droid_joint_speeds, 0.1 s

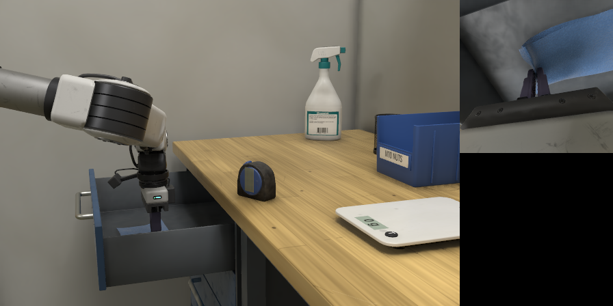R joints 27 80 -109 104 -105 75 -99, 660 204 43, 1 -1 -100, 0 100 -1, 6. Torso joints 641. Camera 514 -952 476, 26 94 -21, 96 -27 -2

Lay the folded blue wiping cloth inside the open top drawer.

[0.09, -0.04, -0.11, -0.02, -0.08, -0.10, -0.07, 0.95, 0.002]
